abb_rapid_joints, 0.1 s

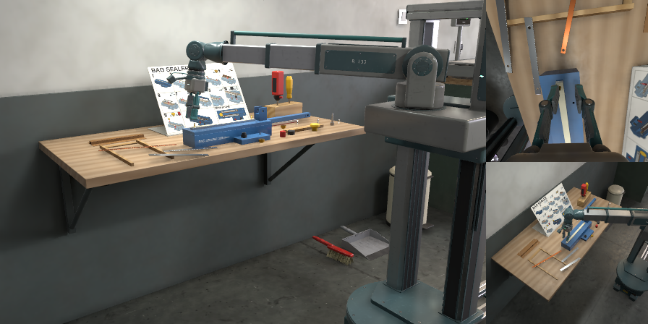R joints 55 93 148 140 7 -87 129, 516 -614 932, 16 -1 -99, -7 -100 0, 28. Torso joints 630. Base. Camera 1324 870 1227, -55 -79 -27, -82 57 -1
MoveAbsJ [55.0,92.8,148.3,139.8,7.4,-86.9,129.0], vmax, fine, tool0;
g_MoveTo 28.0;
Set_torso [630.0];
Set_base [0.0,0.0,0.0];

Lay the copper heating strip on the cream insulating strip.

MoveAbsJ [51.8,92.5,172.1,163.8,7.1,-85.2,136.1], vmax, fine, tool0;
g_MoveTo 24.0;
Set_base [-0.1,0.0,0.0];
